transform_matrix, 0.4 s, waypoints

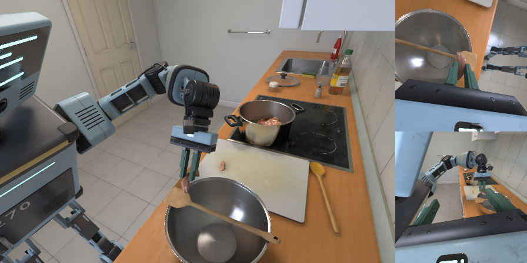R 356 -84 364, 6 99 -15, 98 -3 22, 110. L 533 222 197, 3 -50 -86, -100 -6 0, 16. Camera 753 -82 579, -43 71 -55, 88 48 -5
right matrix: -0.212 0.975 0.065 0.356 0.163 -0.030 0.986 -0.084 0.963 0.220 -0.153 0.364; gripper: 0.110
left matrix: 0.050 -0.998 0.025 0.533 -0.863 -0.056 -0.503 0.222 0.503 0.003 -0.864 0.197; gripper: 0.016

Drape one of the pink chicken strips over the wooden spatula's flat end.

right matrix: -0.212 0.975 0.064 0.356 0.163 -0.030 0.986 -0.084 0.964 0.220 -0.153 0.364
left matrix: -0.003 -1.000 -0.005 0.523 -0.864 0.005 -0.503 0.202 0.503 0.003 -0.864 0.177; gripper: 0.015
